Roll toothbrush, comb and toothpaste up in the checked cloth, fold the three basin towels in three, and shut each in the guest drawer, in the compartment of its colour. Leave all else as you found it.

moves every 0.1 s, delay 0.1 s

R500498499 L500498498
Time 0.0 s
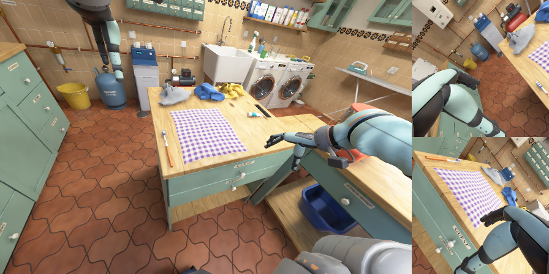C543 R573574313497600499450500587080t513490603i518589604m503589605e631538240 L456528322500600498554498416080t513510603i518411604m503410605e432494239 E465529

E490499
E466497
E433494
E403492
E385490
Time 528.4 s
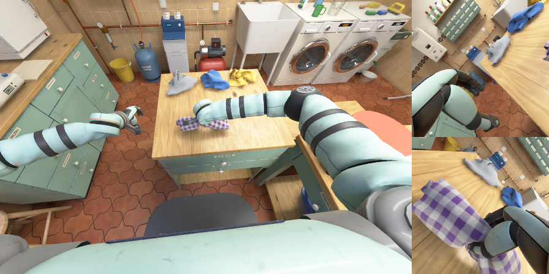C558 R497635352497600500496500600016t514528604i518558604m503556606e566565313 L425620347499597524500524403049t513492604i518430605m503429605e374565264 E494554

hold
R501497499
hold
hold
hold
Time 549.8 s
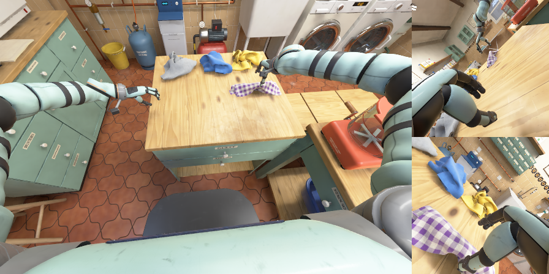C562 R568608385496599515497484599069t513499605i517581607m504580605e604542297 L442617364541589519418545465036t513485605i518436605m504436605e395549288 E494554

Rt500515501i500495501m500495500e503508502 Le495504502
Rt500494499i500504498m500502500e501507502 L500499499e497505502
R499499499i500507498 Le500505502
hold
hold
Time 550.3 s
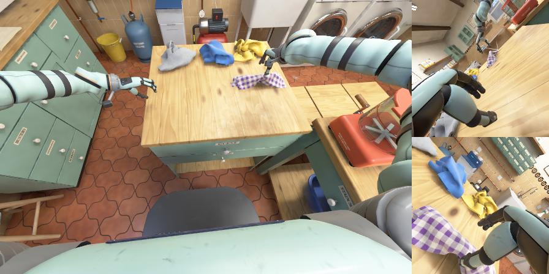C564 R568601381496599515497484599064t513502605i517578607m504579605e607538293 L442610361541589519418545465036t513485605i518436605m504436605e391543284 E494554

hold
hold
Rt500504501i500505499m500499500
Rt500510501i500502500m500497500 B504500500
Rt500513501i500499500m500496500 B516500500
B530500501
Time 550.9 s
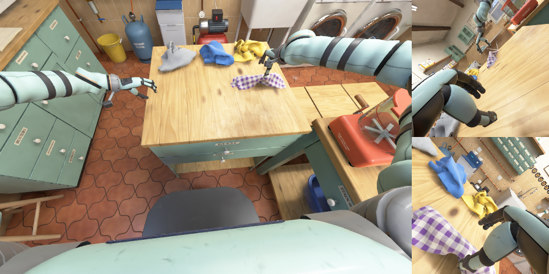C563 R568601382496599516497484599066t513502605i517581607m504579605e607538294 L442611361541589519418545465036t513485605i518436605m504436605e391544285 E494554

Rt500492499i501501499m500503500 B538500501
Ri501504498 B538500501
Ri500502499 B531501501
Ri500500499 B517501500
hold
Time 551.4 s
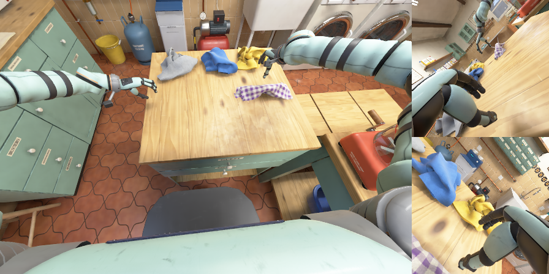C564 R568603380496599514497486599068t513500605i518582606m504580605e607538291 L442612360541589517418545465036t513485605i518436605m504436605e391544282 E494554

hold
hold
hold
hold
hold
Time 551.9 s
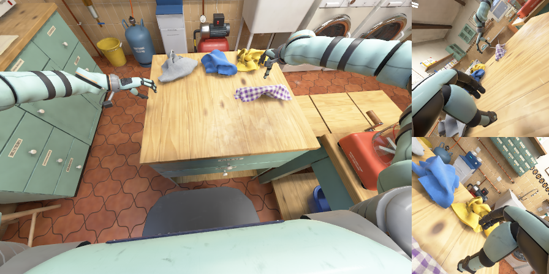C563 R568601382496599516497484599069t513498604i518580605m504581605e607539295 L442610361541589519418545465036t513485605i518436605m504436605e391544286 E494554

hold
hold
hold
R499498498t500501500i500499500 L500498500500499500500t500501500
R495494494501498500500t500503500i500497500m500499500 L500495503498494502500i500499500m500499500
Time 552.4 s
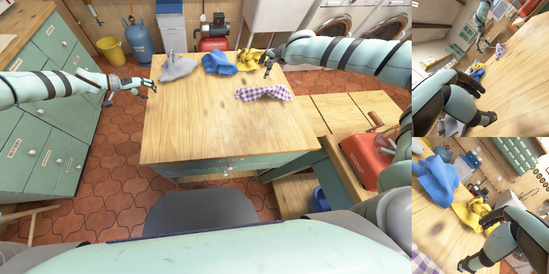C563 R568601381496599516497484599069t513498604i518580605m504581605e607538294 L442611361541589519418545465036t513485605i518436605m504436605e391544285 E494554

R490488488502497500500t500508501i500495501m500497500 L499490506497489503500t500502500i500498500m500498500
R488485484502496501500t500501500i500499500m500499500 L499488506497487503500t500502500
R488485483502496501500t500505500i500496500m500498500 L498488506497486504500t500503500i500498500m500498500
R488486485502496500500t500499500i500499500m500498500 L498488506497486504500m500498500
R488487488502496500500t500502500 L499488507497486504500t500503500i500498500m500498500
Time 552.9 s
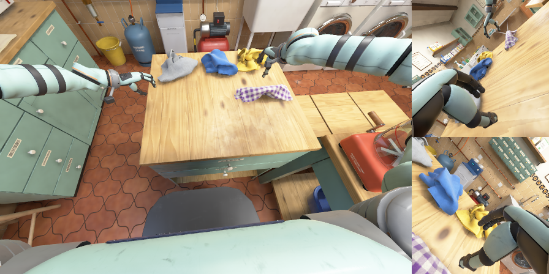C563 R563596376494598519491481598062t513503605i518577605m504579605e610536290 L441607364533592521424539448040t513487605i518434605m504434605e390537283 E494554

R488486488502497501500t500507500i500496500m500496500 L499489507497486504500m500498500
R489486487502497501500t500503500i500497500m500496500 L499488507497486504500t500502500i500497500m500498500
R489485486503496501500i500498500m500498500 L500488507497487504500t500502500m500498500
R489484485503496501500t500506500i500495500m500496500 L500488507497487504500t500502500i500498500m500498500
R488485485502496501500t500501500i500498500 L499488508497486504500t500502500i500498500m500498500
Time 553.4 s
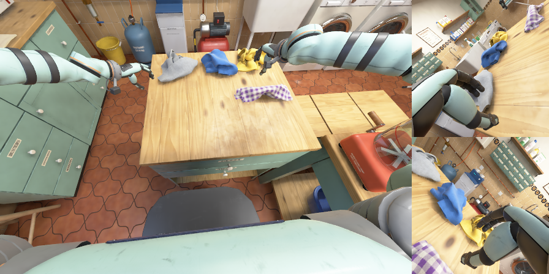C563 R557589369492597523485476596053t513507605i518573606m504574605e613533287 L439601368520595522439530427046t513490605i518431605m504431605e392528284 E494554

R488487487502496500500t500503500i500498500m500498500 L499489509497486503500
R487490490502495500500t500498500m500498500 L501494511497486503500
R486492492501494501500 L503498514496485502500
R486493492501493501500 L503500515495484501500
R486494492502493501500 L503500514496484501500
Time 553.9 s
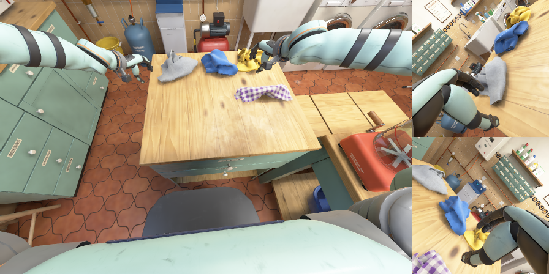C563 R550583364489596526477472593049t513509605i518570606m504571605e614531285 L439598374509598520460522411049t512492605i518429605m504430605e403518289 E494554

R486494492502493501500 L504500513496484502500
R486493492502493501500 L503499514496485502500
R487493493502494501500 L502498514497486502500e533500511
R488493495502495501500 L502499511497487501500e520508509
R487493495502495501500 L502502510496488501500
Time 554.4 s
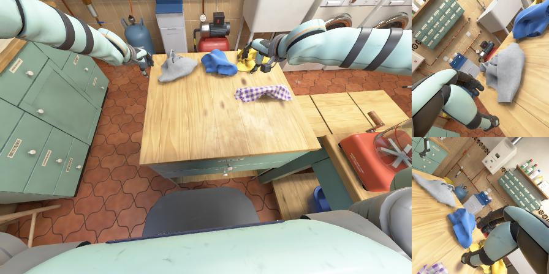C563 R542580360484595528465468588049t513508605i518570606m504571605e613531285 L439599382502599514488514402049t512492605i518429605m504429605e422514295 E494554

R486493493502494501500 L502502512497486501500
R488494494501494501500 L502502510497487501500
R493496496 L502500505
L500498500500498500500
hold
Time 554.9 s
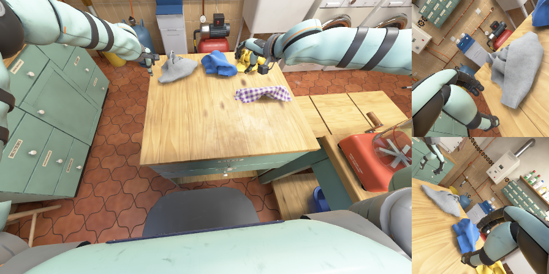C563 R537579359480594528458466584049t513508605i518570606m504571605e613531286 L440601387498600507508507401049t512492605i518429605m504429605e428520299 E494554

R500498499501500500500
L500499498
hold
hold
hold
